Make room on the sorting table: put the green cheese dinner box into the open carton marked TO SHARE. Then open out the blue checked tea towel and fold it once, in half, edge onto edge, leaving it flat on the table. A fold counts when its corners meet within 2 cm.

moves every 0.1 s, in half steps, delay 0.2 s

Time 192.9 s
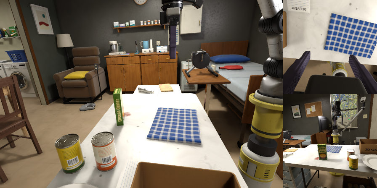C520 R525516388500600500515500599080e597454399

hold
R486508508503506503500
R467522520507516509500
R450532531510522514500
R442536536511526517500
R439538539513528517500
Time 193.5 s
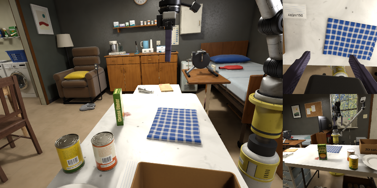C520 R519520391494600505524497597080e595456399

R439538539513528517500
R439538539513528517500
R439538539513530517500
R439538539513528517500
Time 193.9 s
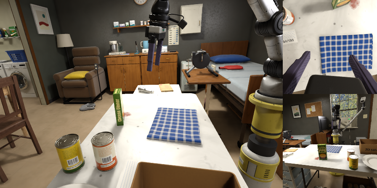C520 R505529400484597516545493589080e587461399

R439538537512528519500
R441538538512528519500
R441536540513528517500
R441536540513528517500
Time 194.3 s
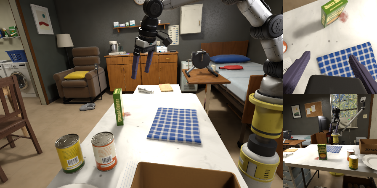C520 R492537408476593529564492576080e579468398

R441536540513528517500
R443536539513528517500
R443536539513528517500
R449532534511526517500
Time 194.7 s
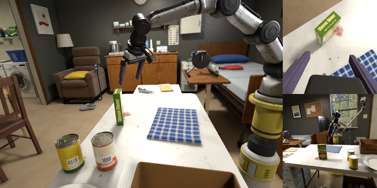C520 R479545417473586543580495560080e568480398

R457526529510520514500
R472516517505512508500
R489508507
hold
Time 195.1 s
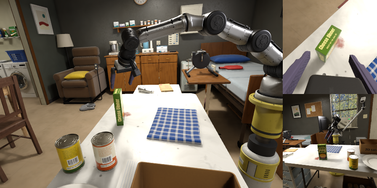C520 R470551423472580553588500547080e560493397

hold
R499502502
R490518516
R482534532
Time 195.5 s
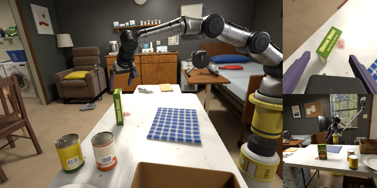C520 R470551423472580553589500547080e560493397

R479546539
R478548541
R482550538
R483548534
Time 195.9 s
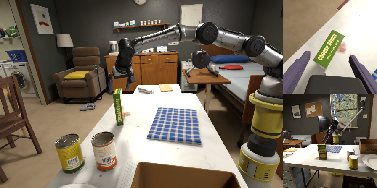C520 R466560431472580553588500547080e555501401

R483542528
R487536523
R493520514
hold
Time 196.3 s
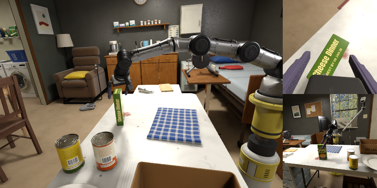C520 R462569437472580553589500547080e552510405

hold
R501500498502500501496
hold
R500500500500500500496
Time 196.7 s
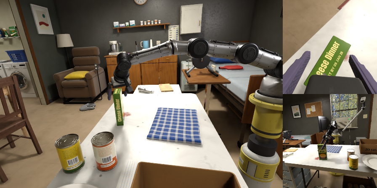C520 R462570438472580553589500547077e552511405

hold
R500500500500500500496
hold
R500500500500500500496
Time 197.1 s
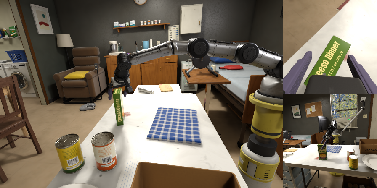C520 R462570438472580553589500546069e552511405

hold
R500500500500500500496
R500500500
R500500500500500500496
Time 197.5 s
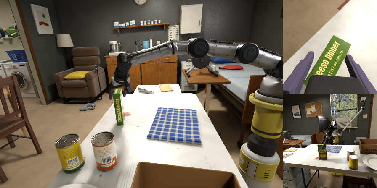C520 R462570438472580553589500547061e552511405

hold
R500500500500500500496
hold
R500500500500500500496
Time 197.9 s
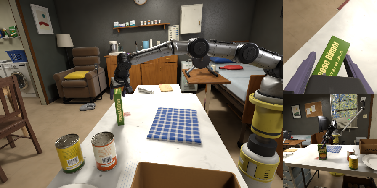C520 R462570438472580553589500546053e552511405

hold
R500500500500500500496
hold
R500502500500500500496
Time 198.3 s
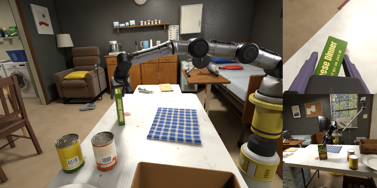C520 R462570438472580553589500546045e552511405

hold
R500500500500500500496
hold
R500500500500500500496
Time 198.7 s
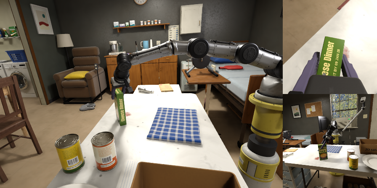C520 R462570438472580554589500546037e552511405

hold
R500500500500500500496
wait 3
R502472494
R506442485499498502500
R508416471500496504500
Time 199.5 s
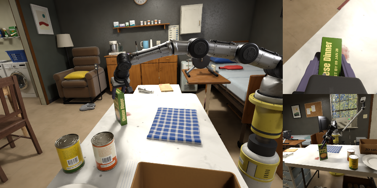C520 R462570438472580554589500546035e552510405

R516412457499494502500
R520414439500490500500
R523426425500484500500
R525442415500482500500
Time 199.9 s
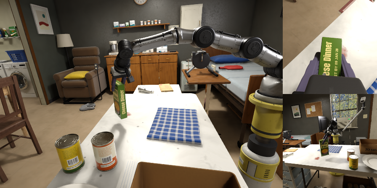C520 R465553431469579552587501550035e558496400

R527450410500482500500
R528454408501482498500
R528454408499482497500
R528454408498484499500
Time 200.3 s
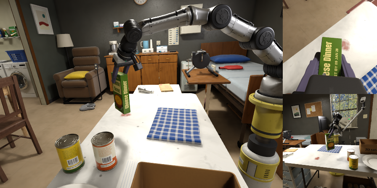C520 R471540412462579548579501561035e567483392

R528456406500484500500
R529464404501482498500
R530470402500480500500
R530480400500480500500
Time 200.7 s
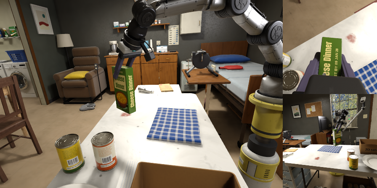C520 R477531391457580543571500571035e574476384

R533488399498480499500
R534496397498482499500
R532496397500482500500
R531500398500480500500
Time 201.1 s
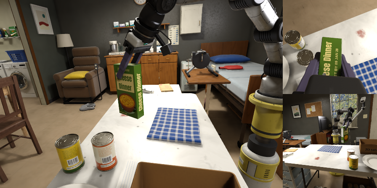C520 R484527370451580536560500580035e581472377

R533500399499480502500
R534500397499480502500
R534498397500480500500
R534498397498480499500
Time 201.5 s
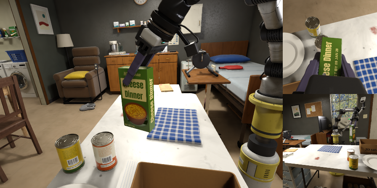C520 R491527347446579528547500588035e586472368

R534500397498482499500
R534500397500482500500
R534498397500480500500
R534498397499480502500
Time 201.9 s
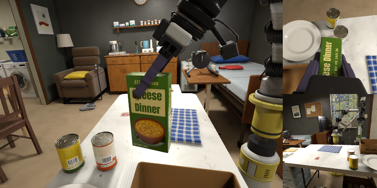C520 R498527324443580520534501594035e589475359

R533500399499480502500
R533510399500478500500
R529524404500478500500
R521556431500486500500
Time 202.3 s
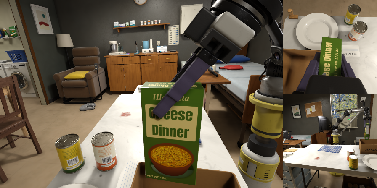C520 R506527302440579511520501598035e592482348

R513582460
R504600482
R500602494501500498500
R500598500
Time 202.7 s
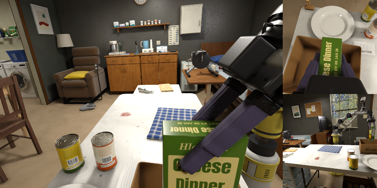C520 R510541289439579506511501599035e592489342

R500588500501500498500
R500566500
R500546500
R500534500
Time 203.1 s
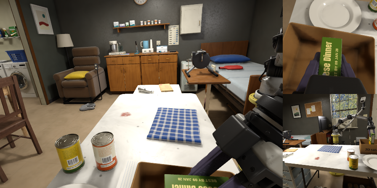C520 R510562289440580507511500599035e591496340

R500530500
R500516500
hold
hold
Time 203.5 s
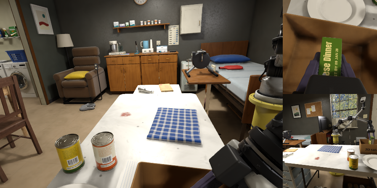C520 R509569288440580507511500599035e590499340

R500502500500500500533
hold
hold
hold
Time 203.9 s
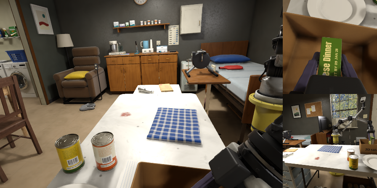C520 R509569288440580507511500599054e590499340

hold
hold
R500484500
R500456500
R501428503
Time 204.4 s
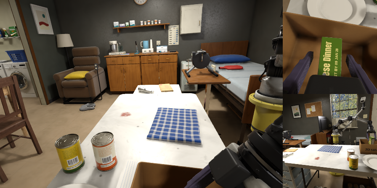C520 R509568289440580507511500599068e590498340

R500410504
R505418527500500496504
R513450564499502491500
R517482592499504487503
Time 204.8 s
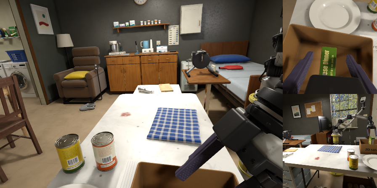C520 R510551291441580506511500599072e592489343

R520498601497504486500
R521504604497504486504
R521510604499504485500
R521514604499504485500
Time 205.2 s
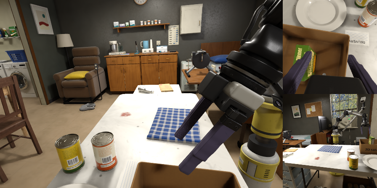C520 R514549312449586506514501599079e595474358

R522518602497504486500
R520522601497504486500
R520526601499504485500e503470550
R521530599499504485500
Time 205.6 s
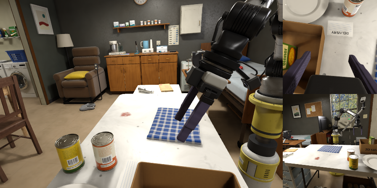C520 R519553334459591505516502599079e597465372

R522534597499504487500
R520534597499504487500
R520536597499502487500
R520534597499502487500
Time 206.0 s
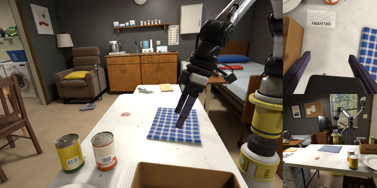C520 R523560356469595505519501598079e597461382

R521534599499504487500
R519534599499504487500
R520536597499504487500
R522536597499504487500
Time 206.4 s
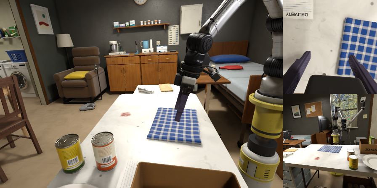C520 R527568378478598504521501598079e595460392

R520534597499504487500
R520534597499504487500
R522534597499504487500
R520534597499502487500
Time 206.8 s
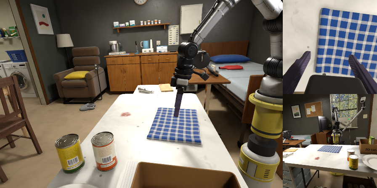C520 R532575399488599502524501597079e591462402

R519532594499502487500
R517528581498502489500
R513522562498502493500
R508514537500502496500
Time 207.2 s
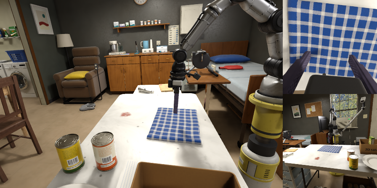C520 R536582419498600500526501597079e586466413

R503504516
hold
hold
hold
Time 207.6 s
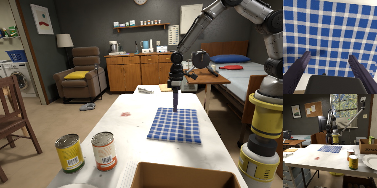C520 R537584424500600499527501596079e585467416

hold
R500528500
R500556500
R500566500
R500562500
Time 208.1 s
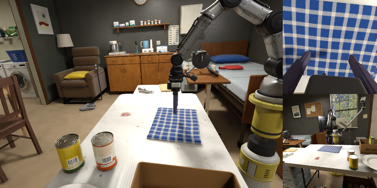C520 R537590424500600500527500596079e582470416

R500548500
R500534500
R500526500
R501524498
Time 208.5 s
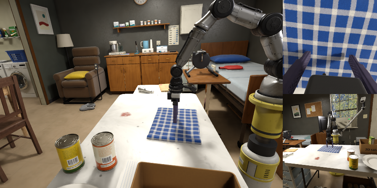C520 R537601424500600500527500596079e577477417

R500514500
hold
hold
hold
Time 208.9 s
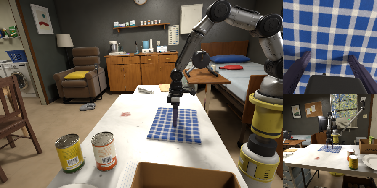C520 R537604424500600500527500596079e575479417

R500504500
R500508500
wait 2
R507504526500498500500
R514504554
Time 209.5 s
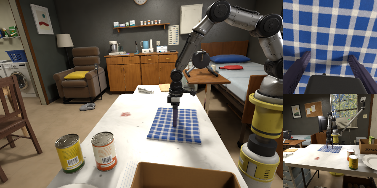C520 R537604424500600500527500596079e575479417

R522504572500496500500
R523504581
R524504586501496498500
R524504586501494498500
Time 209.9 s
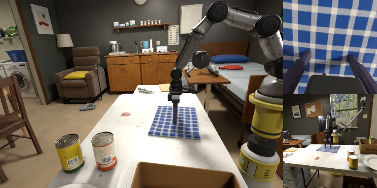C520 R540604435499600500525500597079e577479426

R524504586500494500500
R524504586500496500500
R524504586501496498500
R526504586501494498500
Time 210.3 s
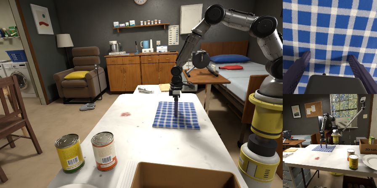C520 R544604454499600500521501598078e581480438

R525504588
R523504587500496500500
R524504586500494500500
R523504581
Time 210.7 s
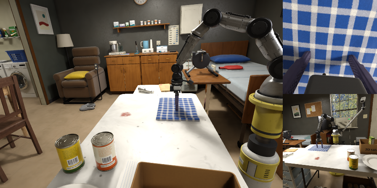C520 R549604472500600500518500598079e585483448

R519504569503496499500
R515504552
R509504529500498500500
R505504510
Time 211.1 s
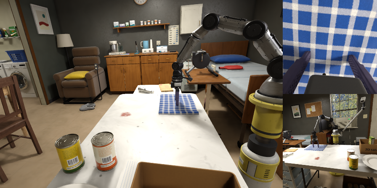C520 R553604488500600500515500599079e588486456

hold
hold
R501480503
R501458509500500500497
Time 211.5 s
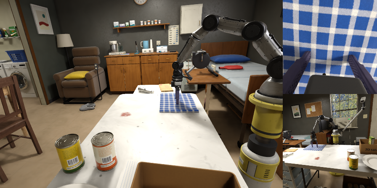C520 R554604490500600500514500599079e588486457

R503452531
R510460555500500500496
R512476577
R512492590500500500495
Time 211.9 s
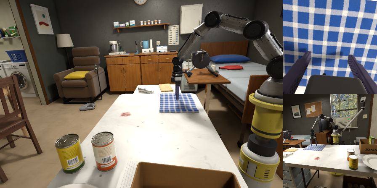C520 R555595497500600500514500599071e592482458

R514498590
R514498584
R510498565
R507498545
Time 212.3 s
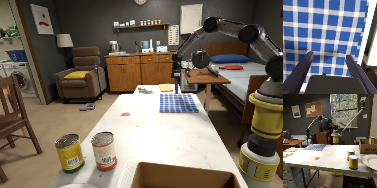C520 R558594516500600500514500599066e594489468

R502498524
R502500507501500498497
hold
hold
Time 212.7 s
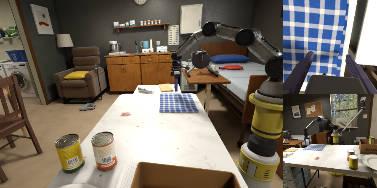C520 R559594522500600500514500599064e595493471

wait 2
R497520497
R496538494499500502500
R498542495
R498534499
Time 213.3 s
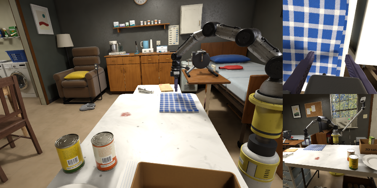C520 R559597521500600500514500599063e594495472

R498526499
R500518500
R500508500500500500500
hold
